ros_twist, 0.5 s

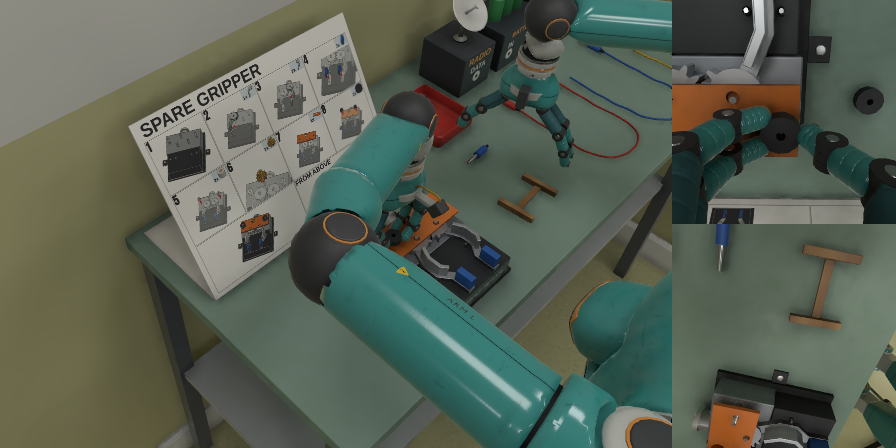R 471 -273 138, 0 0 -100, -95 -31 0, 126, tips 0 -90 136, 12 89 137, -12 89 138. L 500 -14 84, 0 0 -100, 4 100 0, 17, tips 0 17 145, 12 -17 146, -12 -17 146. Base. Camera 79 566 915, 45 -48 -75, -71 -71 3

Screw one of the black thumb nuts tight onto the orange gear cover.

right_twist: {linear: {x: 0.000, y: 0.000, z: 0.000}, angular: {x: 0.00, y: 0.00, z: 0.00}}
right_gripper: {position: 0.126}
right_thumb: {thumb_x: 0.000, thumb_y: 0.000, thumb_z: 0.000}
right_index: {index_x: 0.000, index_y: 0.000, index_z: 0.000}
right_middle: {middle_x: 0.000, middle_y: 0.000, middle_z: 0.000}
left_twist: {linear: {x: 0.001, y: -0.002, z: 0.002}, angular: {x: 0.00, y: 0.00, z: -1.17}}
left_gripper: {position: 0.003}
left_thumb: {thumb_x: 0.000, thumb_y: 0.000, thumb_z: 0.000}
left_index: {index_x: 0.000, index_y: 0.000, index_z: 0.000}
left_middle: {middle_x: 0.000, middle_y: 0.000, middle_z: 0.000}
cmd_vel: {linear: {x: 0.000, y: 0.000}, angular: {z: 0.000}}
